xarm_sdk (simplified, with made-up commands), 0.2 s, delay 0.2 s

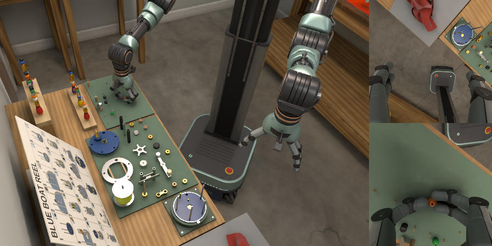R 390 -376 -1, 0 0 -100, 6 100 0, 5, tips 0 -12 129, 12 10 130, -12 12 130. L 657 237 311, 0 0 -100, 0 -100 0, 126, tips 0 75 145, 12 -74 147, -12 -74 147. Base. Camera 1242 185 1007, -63 -21 -75, -39 92 7
right.set_servo_cartesian([390.0, -375.8, -0.8, 179.8, 0.2, 176.8])
right.set_gripper_position(36)
right.move_thumb(0.0, -11.6, 128.7)
right.move_index(11.5, 9.7, 130.0)
right.move_middle(-11.5, 12.0, 129.7)
left.set_servo_cartesian([656.7, 237.0, 311.1, -179.9, 0.1, 0.0])
left.set_gripper_position(850)
left.move_thumb(0.0, 75.1, 145.4)
left.move_index(11.5, -74.1, 146.5)
left.move_middle(-11.5, -74.1, 146.5)
base.move(0.0, 0.0, 0.0)

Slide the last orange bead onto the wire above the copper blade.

right.set_servo_cartesian([390.0, -375.6, 1.8, 179.8, 0.2, 176.8])
right.set_gripper_position(9)
right.move_thumb(0.0, -9.7, 127.7)
right.move_index(11.5, 7.8, 129.4)
right.move_middle(-11.5, 10.0, 129.1)
left.set_servo_cartesian([656.4, 237.0, 311.3, -179.9, 0.1, 0.0])
